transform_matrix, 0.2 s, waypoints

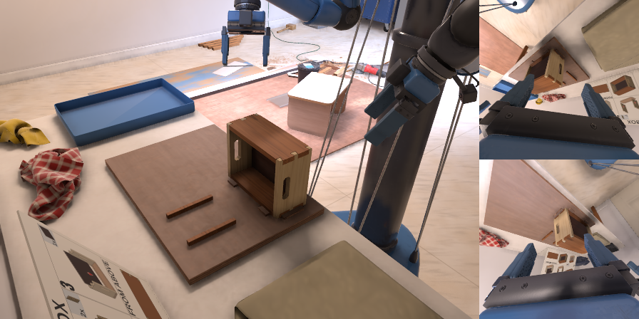R 372 -193 272, 34 40 -85, -77 64 0, 94. L 374 223 274, 33 -40 -85, 77 64 0, 94. Base. Camera 931 594 617, -47 -68 -56, -82 57 -1
right matrix: -0.543 -0.768 0.340 0.372 -0.654 0.640 0.403 -0.193 -0.527 -0.003 -0.850 0.272; gripper: 0.094
left matrix: -0.549 0.766 0.333 0.374 0.653 0.643 -0.401 0.223 -0.522 -0.003 -0.853 0.274; gripper: 0.094
base: 0.000 0.000 0.000

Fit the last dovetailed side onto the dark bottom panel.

right matrix: -0.543 -0.768 0.340 0.372 -0.654 0.640 0.403 -0.193 -0.527 -0.004 -0.850 0.273
left matrix: -0.549 0.766 0.333 0.373 0.653 0.642 -0.401 0.223 -0.521 -0.002 -0.853 0.273
